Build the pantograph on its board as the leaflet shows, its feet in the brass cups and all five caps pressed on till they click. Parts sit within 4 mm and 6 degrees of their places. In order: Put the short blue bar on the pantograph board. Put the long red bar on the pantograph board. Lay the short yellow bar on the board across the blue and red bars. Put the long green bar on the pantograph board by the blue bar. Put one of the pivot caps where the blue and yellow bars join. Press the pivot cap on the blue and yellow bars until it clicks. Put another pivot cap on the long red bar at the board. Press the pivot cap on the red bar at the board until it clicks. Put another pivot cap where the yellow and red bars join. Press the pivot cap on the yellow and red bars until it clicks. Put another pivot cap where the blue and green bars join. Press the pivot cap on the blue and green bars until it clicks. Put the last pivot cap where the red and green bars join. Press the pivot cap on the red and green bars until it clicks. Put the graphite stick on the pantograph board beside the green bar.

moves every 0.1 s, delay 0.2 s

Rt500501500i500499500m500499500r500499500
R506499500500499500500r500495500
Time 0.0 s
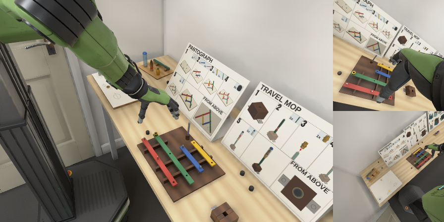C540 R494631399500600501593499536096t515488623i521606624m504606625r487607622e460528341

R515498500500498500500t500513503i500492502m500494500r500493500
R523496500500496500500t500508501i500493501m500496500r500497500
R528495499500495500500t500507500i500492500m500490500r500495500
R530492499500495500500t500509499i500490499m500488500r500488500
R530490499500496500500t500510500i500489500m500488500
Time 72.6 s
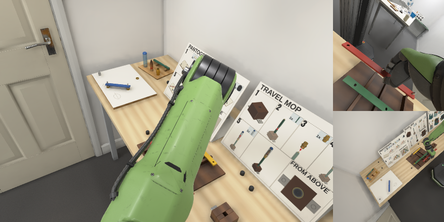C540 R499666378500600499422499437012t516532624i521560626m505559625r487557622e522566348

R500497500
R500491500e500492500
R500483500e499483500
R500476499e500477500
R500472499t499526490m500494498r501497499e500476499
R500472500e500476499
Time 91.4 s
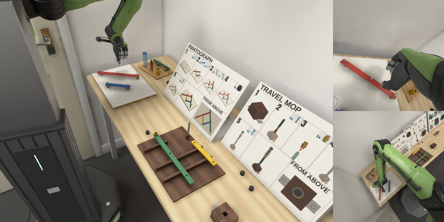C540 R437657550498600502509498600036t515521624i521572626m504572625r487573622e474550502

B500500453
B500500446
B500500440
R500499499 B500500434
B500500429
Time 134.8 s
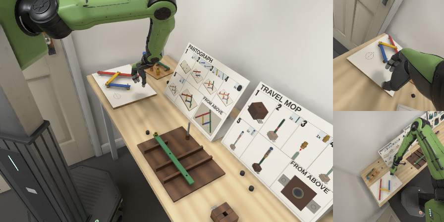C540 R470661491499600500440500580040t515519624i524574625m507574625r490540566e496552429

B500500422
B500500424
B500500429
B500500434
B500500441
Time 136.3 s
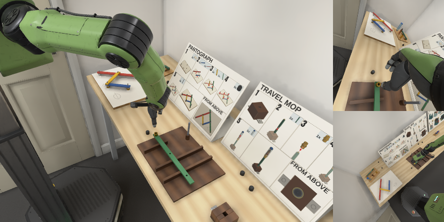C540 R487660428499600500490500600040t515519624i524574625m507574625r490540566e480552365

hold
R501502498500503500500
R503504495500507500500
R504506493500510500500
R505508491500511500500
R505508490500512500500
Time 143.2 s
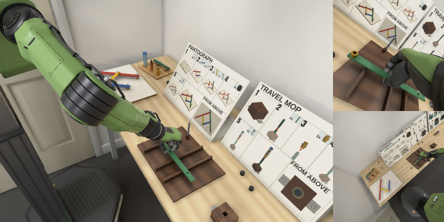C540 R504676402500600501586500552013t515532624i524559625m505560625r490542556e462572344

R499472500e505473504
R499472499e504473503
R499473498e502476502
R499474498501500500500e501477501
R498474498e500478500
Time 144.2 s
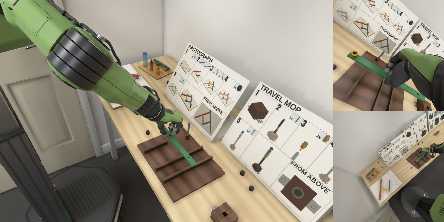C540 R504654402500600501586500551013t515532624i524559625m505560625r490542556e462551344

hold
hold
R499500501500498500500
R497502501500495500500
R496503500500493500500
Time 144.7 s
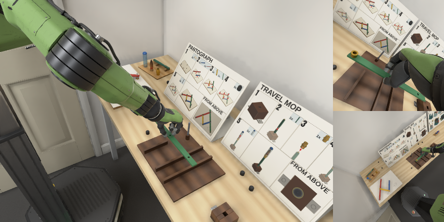C540 R504654402500600501586500551013t515532624i524559625m505560625r490542556e462551344

R496503501500493500500
R496503501500492500500
R496503501500492500500
R495503501500491500500i497488496m500490495r500501500
R493503502500490500500
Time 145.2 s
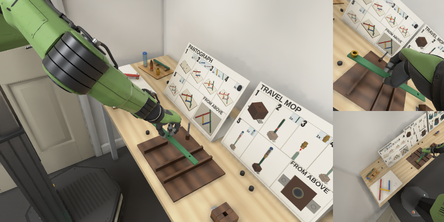C540 R502656402500600501578500562013t515532624i524559625m505560625r490542556e460553343

R493502502500490500500
R494502502500490500500
R494502501500489500500
R493502500500489500500
R493500501500490500500
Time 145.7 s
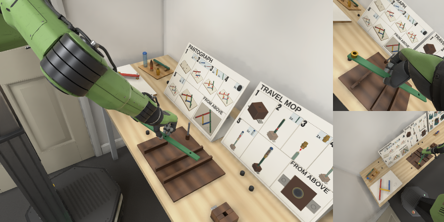C540 R499657404500600501565499576013t515532624i524559626m506559625r490543556e460553342

R494499501500490500500
R494499502500489500500
R494500502500489500500
R494500502500490500500
R494500502500490501500
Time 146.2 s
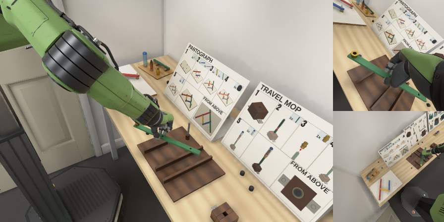C540 R495657404500600501549499587013t515532624i524559626m506559625r490543556e461552343

R493499502500489501500
R493499501500489500500
R493499501500490500500
R493498500500490500500
R494498501500490500500
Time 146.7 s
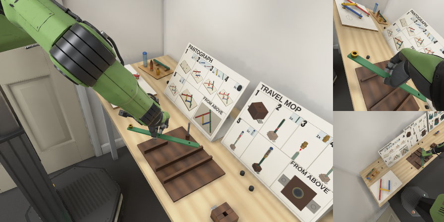C540 R491657405499600501531499595013t515532624i524559626m506559625r490543556e464549345

R494498501500489500500
R494499501500489500500
R494498501500490500500
R493498502500490500500
R493498502500489500500
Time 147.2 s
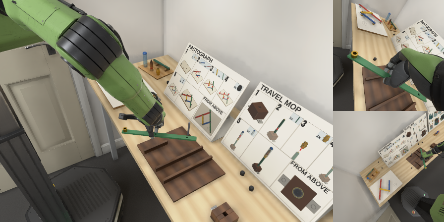C540 R488657405499600501512499599013t515532624i524559626m506559625r490543556e467547348

R494498501500490500500
R495499500500492500500
R495499501499493500500
R495498501500492500500
R496498501500493500500
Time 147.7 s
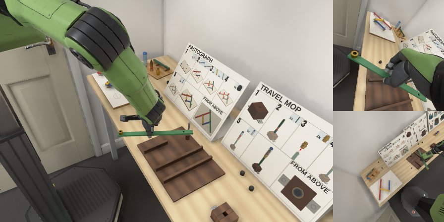C540 R484656406499600501494499600013t515532624i524559626m506559625r490543556e471545352

R497499500500495500500
R498499500500497500500
R499499500
hold
Rt501520493m500491496
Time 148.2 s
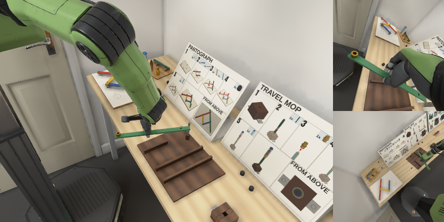C540 R483656406499600501484499599013t515532624i524559626m506559625r490543556e472543353

hold
hold
B500500502
B500500508
B500500517
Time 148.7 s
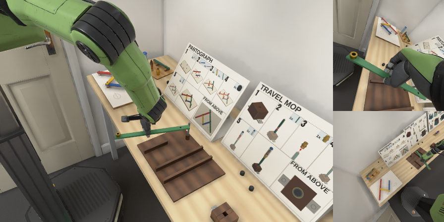C540 R482655406499600501484499599013t514532624i523559626m507560625r490543556e472543354

R500500501 B500500527
B500500536
R500500502 B500500545
B500500553
B500500559
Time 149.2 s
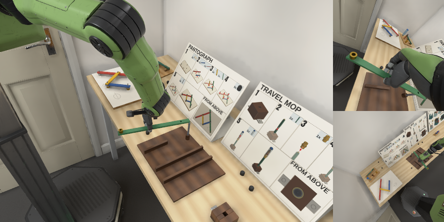C540 R484655417499600501476499597013t514532624i523559626m507560625r490543556e480543365

R500500501 B500500565
Rt503520493i498489496 B500500570
B500500575
B500500579
B500500581
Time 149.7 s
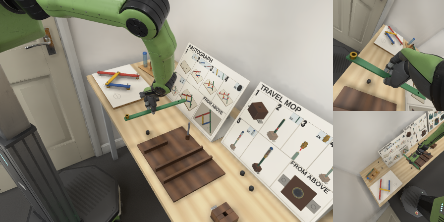C540 R484655445499600500453499588013t514532624i523559626m507560625r490543556e492543396

R499500501 B500500582
B500500583
B500500582
B500500580
B500500576
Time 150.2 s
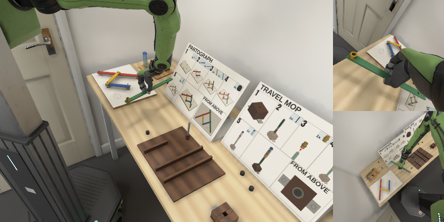C540 R473655480499600500429499570013t514532624i523559626m507560625r490543556e496543436

B500500573
B500500568
B500500563
Rt504520493 B500500556
B500500548
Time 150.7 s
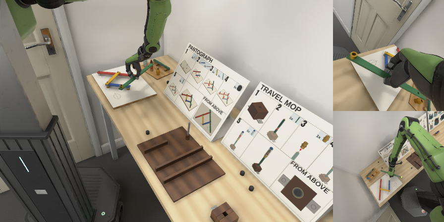C540 R455655507499600499412499548013t514532624i523559626m507560625r490543556e490543470

R501500499 B500500540
B500500532
B500500522
B500500513
hold
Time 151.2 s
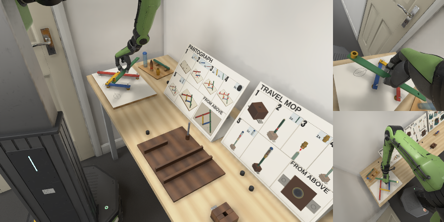C540 R442656520499600499406499534013t515532624i523559626m507559625r490543556e483543486

hold
hold
R503503496500501500500 B500500500
R507506492500502500500
R509508490500502500500
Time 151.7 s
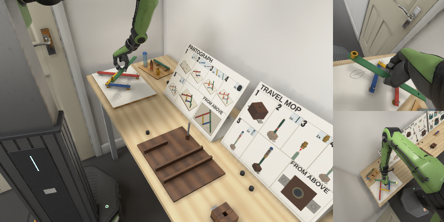C540 R440656521499600499406499533013t515532624i523559626m507559625r490543556e483544487

R509507490500502500500
R505504494
hold
R500500500
hold
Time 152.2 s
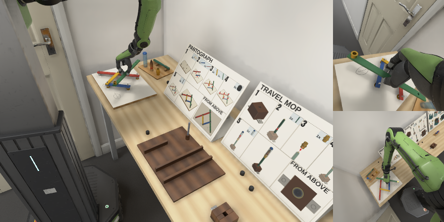C540 R444659517499600499407499536013t515532624i523559626m507559625r490543556e484546483

R500501500
R500505500e500505500
R499513500e500513500
R499520500e500520500
R500525500e500523499
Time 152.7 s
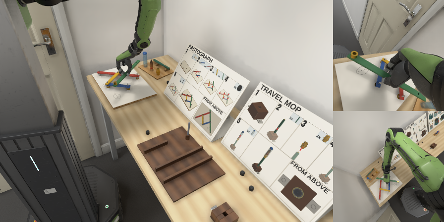C540 R444660517499600499407499536013t515532624i523559626m507559625r490543556e484549483

R500525501e500523499
R499521501e500522501
R499514501e500515501
hold
hold
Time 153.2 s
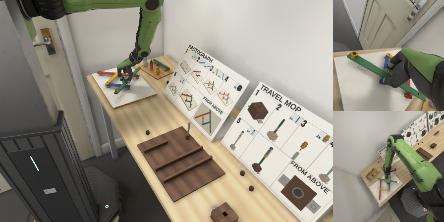C540 R444672517499600499407499536013t515532624i523559626m507559625r490543556e484560483

hold
hold
hold
R499500499
hold
hold
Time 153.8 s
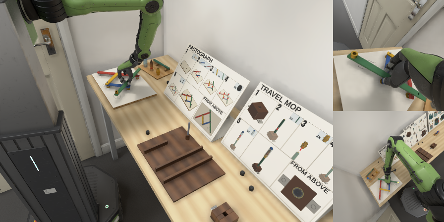C540 R444673517499600499407499536013t515532624i523559626m507559625r490543556e484560483

hold
R500501500
R500505500e500505500
R500507500
R500505500
hold
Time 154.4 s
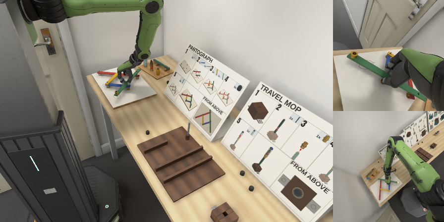C540 R444674517499600499407499536013t515532624i523559626m507559625r490543556e484562483

hold
R499501500
R499503500
R500504500
hold
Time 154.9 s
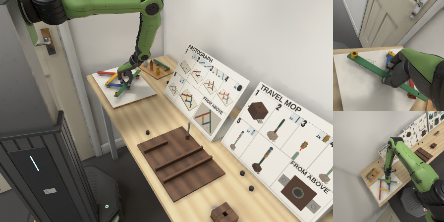C540 R444675517499600499407499536013t515532624i523559626m507559625r490543556e484563483

hold
hold
hold
R500502500
R500503500
hold
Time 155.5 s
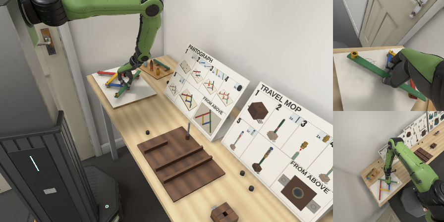C540 R444676517499600499407499536013t515532624i523559626m507559625r490543556e484564483

hold
R499500500t502518494i499490496m499492496
Rt501508498i500496499m500496499
Rt500499500i499500500m500501500
Rt500498500i499502500m500502500
Rt500498500i499503500m500503500
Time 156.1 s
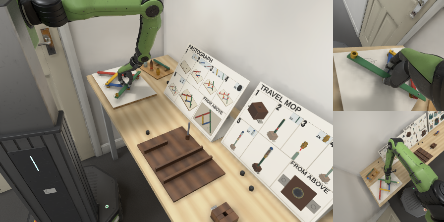C540 R444677517499600499407499536015t515530624i524560626m507560626r490543556e484564483

Rt500497500i500504500m500504500
Rt500492500i500510500m500509500r500499503
Ri500510500m500509500r500498506
Rr500497507
Ri501503500r500499505
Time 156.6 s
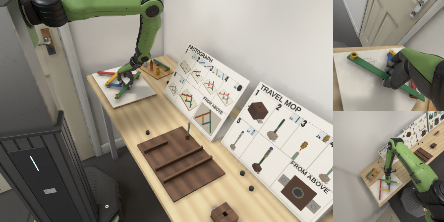C540 R444677517499600499407499536032t514523625i523570626m507570625r490542559e484564483

Rr500499504
hold
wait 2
R499499500
R499494500e500494500
R500486500e500486500
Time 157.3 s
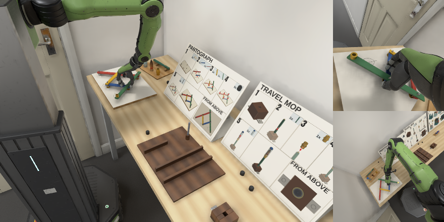C540 R444677517499600499407499536037t514521624i524573626m507572626r490540566e484564483

R500480499e500480499
R500481499e500481499
R500488499
hold
hold
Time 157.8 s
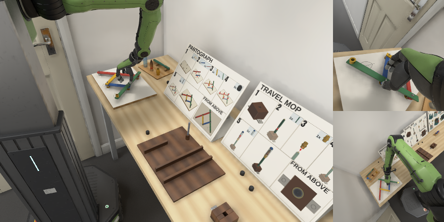C540 R444669517499600499407499535037t514521624i524573626m507572626r490540566e484556483

hold
hold
hold
B500500498
B500500490
B500500479
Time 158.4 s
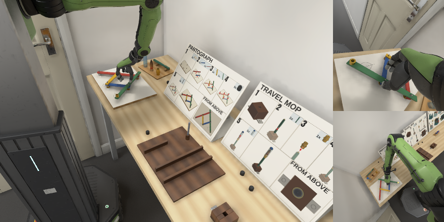C540 R444669517499600499407499536037t514521624i524573626m507572626r490540566e484556483

B500500468
B500500458
R500500499 B500500449
R500500499 B500500441
B500500434
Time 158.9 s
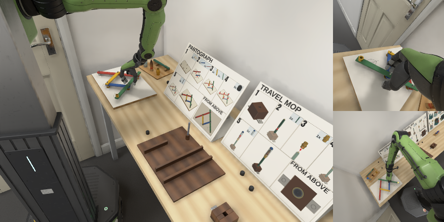C540 R453669508499600499411499545037t514521624i524573626m507572626r490540566e490556467

R500500499 B500500428
B500500423
R500500499 B500500421
B500500420
R500500500 B500500420
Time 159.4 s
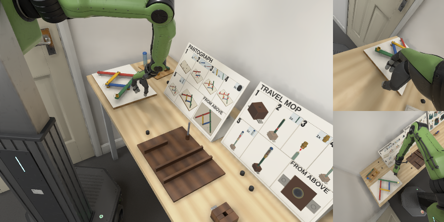C540 R471669482499600500426499567037t514521624i524573626m507572626r490540566e496556432

B500500421
B500500425
B500500430
B500500436
B500500444
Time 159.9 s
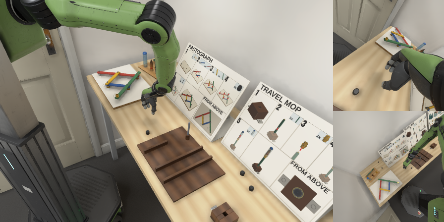C540 R482669450499600500448499585037t514521624i524573626m507572626r490540566e491556395

B500500453
B500500462
R500500501 B500500472
R500499502 B500500483
hold
